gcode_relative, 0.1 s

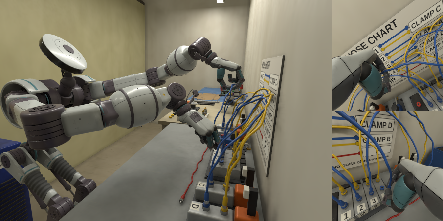R 964 -123 117, 30 29 -91, 70 -71 0, 0, tips 25 42 133, 27 70 135, 9 55 79. L 1024 93 320, 25 0 -97, -97 1 -25, 0, tips 23 -49 134, 28 -63 135, 9 -56 79. Base. Camera 1027 -892 433, -30 93 -22, 95 32 1

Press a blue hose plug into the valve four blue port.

T1 G91 G1 X10.5 Y-0.4 Z-3.5 A0.0 B0.0 C0.0 S0.1
T2 G91 G1 X7.7 Y1.0 Z-2.8
